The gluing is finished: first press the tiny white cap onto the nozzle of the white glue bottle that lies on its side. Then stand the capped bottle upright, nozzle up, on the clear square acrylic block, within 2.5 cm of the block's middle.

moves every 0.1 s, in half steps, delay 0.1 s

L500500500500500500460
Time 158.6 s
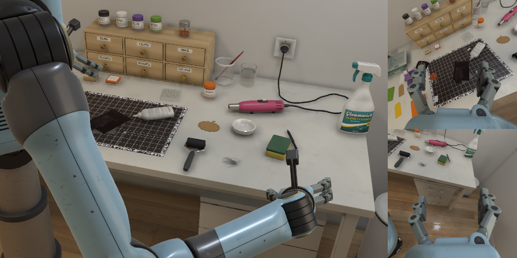C533 R564668446528547584594471485104e478638362 L419655580536554576578528444104e319612537

L497504503495496497460
L490510508490488492460
L482518518482478485460
L473528525473466479460
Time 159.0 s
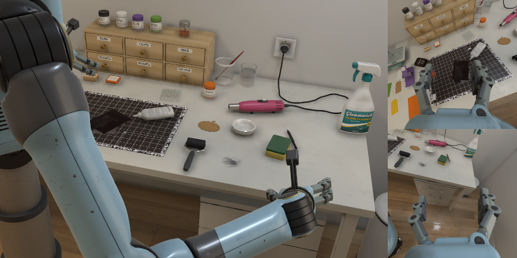C533 R564668446527547584595471485104e478638362 L418656581534557575582522447076e320611539

L469534527467452473460
L468534530464442467468
L467532528464438467500
L469530525466434469500
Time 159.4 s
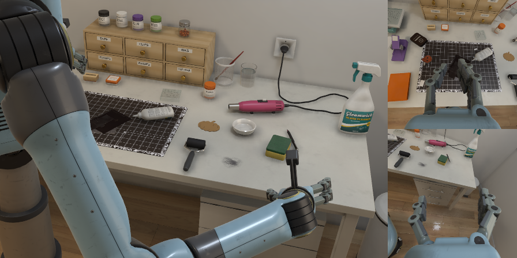C533 R564668446528547584594471485104e478638362 L412662587522567571596496474025e323601551

L473528525470432468500
L474526522473430469500
L474526520475428471500
L476526520477428470500
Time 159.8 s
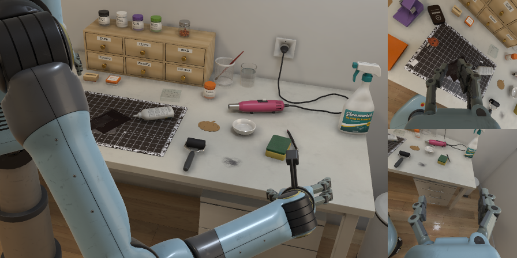C533 R564668446528547584594471485104e478638362 L405670593505580560589470534022e327596558

L476524520481426471500
L476524520484426475500
L477524517484426475500
L477524517487424476500
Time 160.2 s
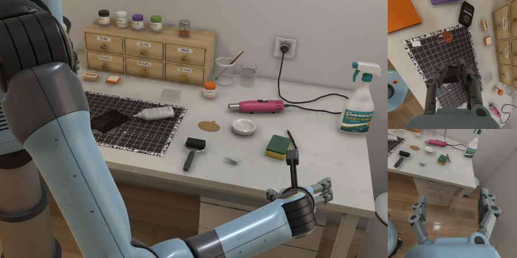C533 R564668446528547584594471485104e478638362 L400675597493588547549462578022e330597560

L478522519489422478500
L478522519489422480500
L478522519491424479500
L480524519492424481500
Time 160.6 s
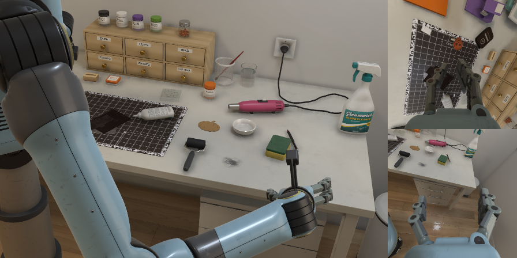C533 R564668446528547584594471485104e478638362 L395680602485593532490466594022e332599560

L478524519492422483500
L478524519494422483500
L478526521495422485500
L476526522495420487500
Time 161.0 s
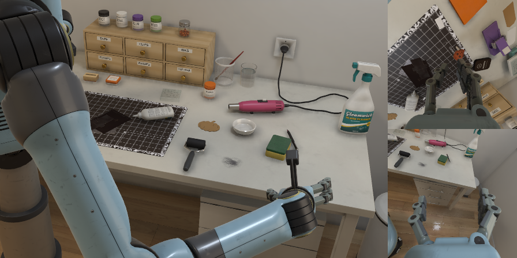C533 R564668446527547584595471485104e478638362 L390685606483597519441475577022e334602560

L477526524495424489500
L475526524495430489500
L478524519496444491500
L485518516497462495500
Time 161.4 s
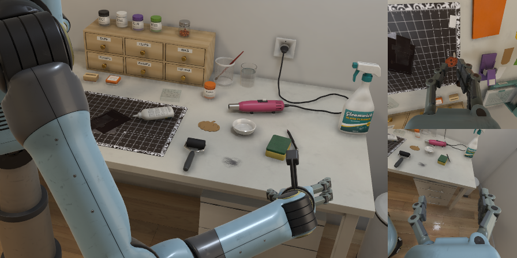C533 R564668446527547584595471485104e478638362 L384691612487599504405486527022e336606560

L492510510500478498500
hold
hold
hold
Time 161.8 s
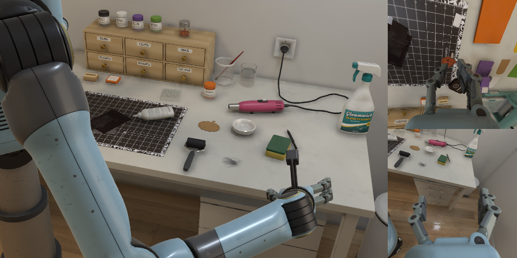C533 R564668446528547584595471485104e478638362 L383693613488599502402488514022e338608559

hold
R500504500 L498504500
R500516500e500518500 L498518498e500516500
R500534500e500534498 L500534498e500532502
R500548498e500544500 L500546500e502546500
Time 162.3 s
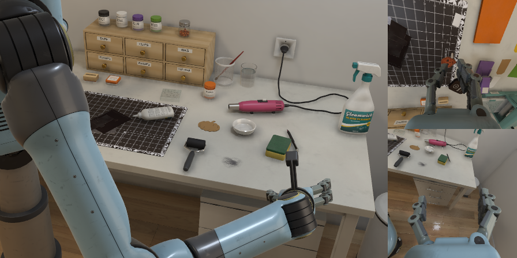C533 R564670446528547584594471485104e478639363 L383695613488599502402488514022e338609559

R500550498e498544502 L500550502e505550497
R500544500e500542500 L500544500e502544500
R498542500e500542500 L500540500e500540502
R500538500e502540498 L500538500e498536502
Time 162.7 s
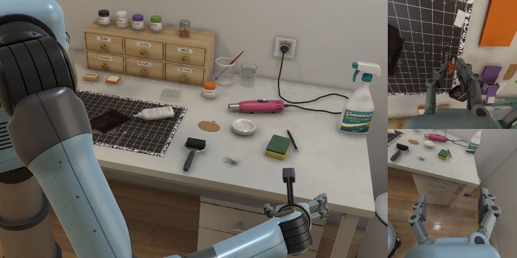C533 R564680446527547584595471485104e477649363 L383706613488599502402488514022e338619559

R500540500e502540498 L500540500e500538502
R500532500e503538495 L500534500e497530505
R500518500e503530493 L500520500e496516509
hold
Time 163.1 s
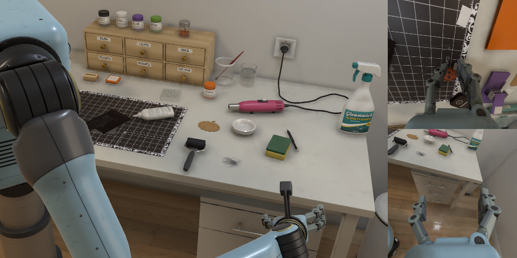C533 R564689446527547584595471485104e478658362 L383714613488599502402488514022e338627559

hold
hold
hold
hold
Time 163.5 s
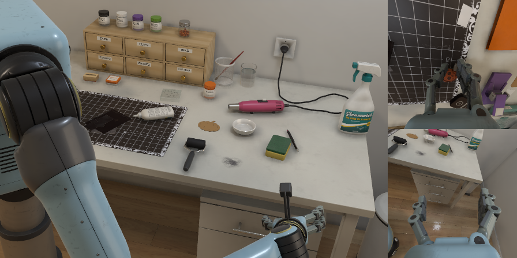C533 R564689446528547584594471485104e478659362 L383715613488599502402488514022e337628560

L493502504500502500500
L488506509500506500500
L488508511498508498500
L490506508498506498500
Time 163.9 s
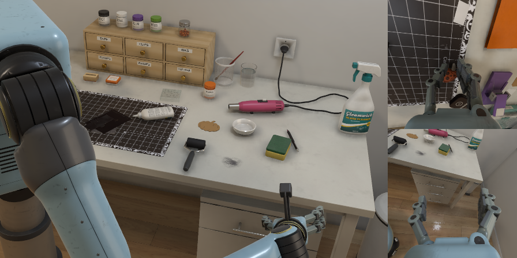C533 R564689446528547584594471485104e478659362 L381716615488599502402488517022e337628560

L493502504
L496500501
hold
hold
L500500500502500502500
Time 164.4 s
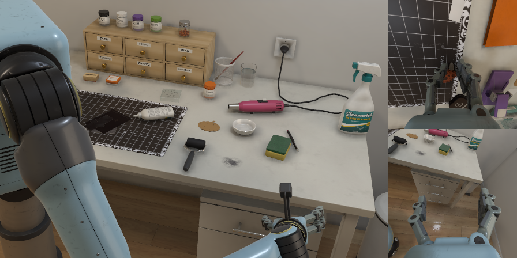C533 R564689446528547584594471485104e478659362 L380716616489599501402488519022e338628560

L502502498502502502500
L502504498
L500506498
L500508498
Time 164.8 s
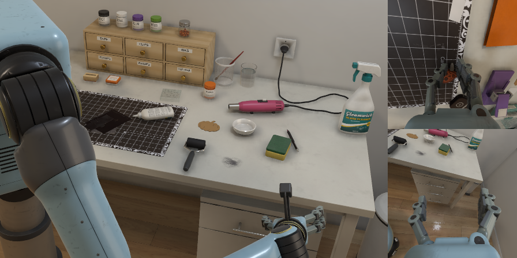C533 R564689446528547584594471485104e478659362 L380717615488599503403488520022e338629560

L500510500
L500508500
L500506500
L500506500
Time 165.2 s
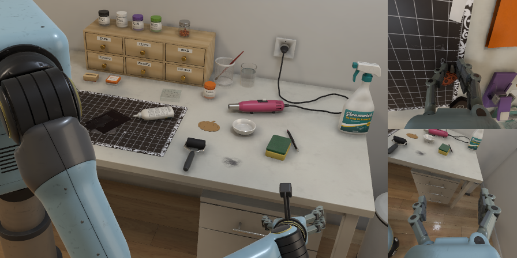C533 R564689446528547584595471485104e478659362 L380719615488599502403488520022e338631559

L500506500
L500498500
hold
hold
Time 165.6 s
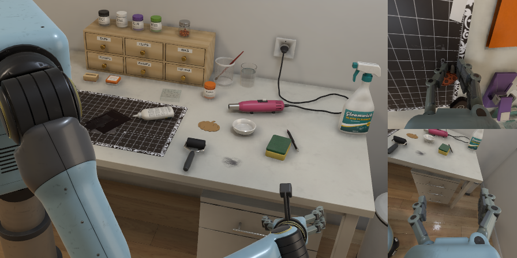C533 R564689446528547584595471485104e478659362 L380719615488599503403488520022e339631558

hold
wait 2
L500500500500500500485
hold
hold
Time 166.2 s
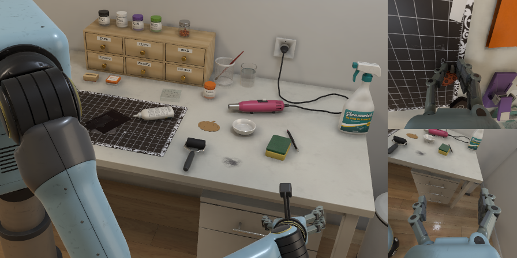C533 R564689446528547584594471485104e478659362 L380719615488599503403488520020e339631559

hold
L500502498
hold
L500500498500500500497
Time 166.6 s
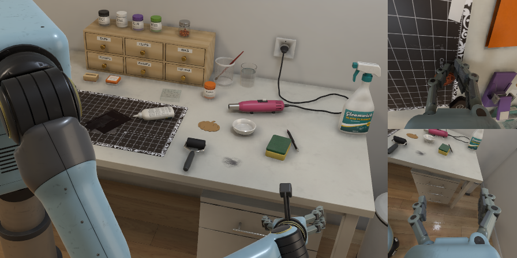C533 R564689446528547584594471485104e478659362 L380719615488599503403487520009e339631559

L500494498
L500486500
L500474500
L498474500
